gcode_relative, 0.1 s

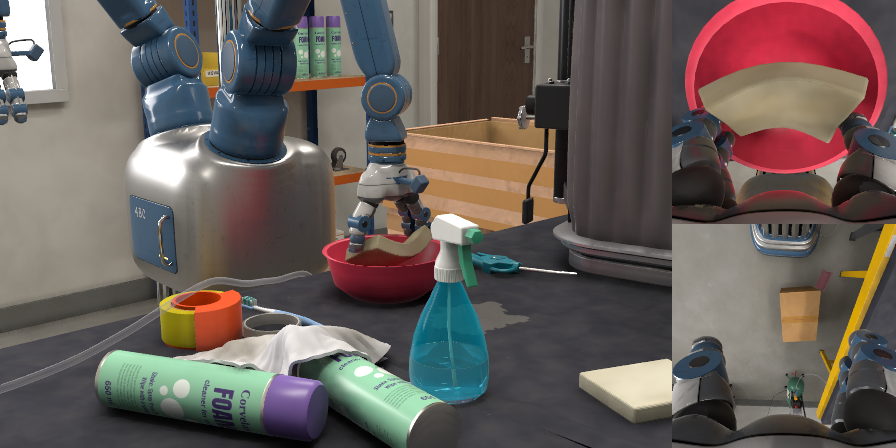R 447 8 302, 0 0 -100, 0 100 0, 115, tips 0 -72 116, 15 70 117, -15 70 117. L 6 493 100, 0 0 -100, 100 2 0, 108, tips 0 65 117, 15 -67 118, -15 -64 118. Camera 909 1520 429, -60 -77 -22, -79 62 -2

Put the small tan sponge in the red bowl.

T2 G91 G1 X0.3 Y-0.1 Z-6.1 A0.0 B0.0 C0.0 S104.3
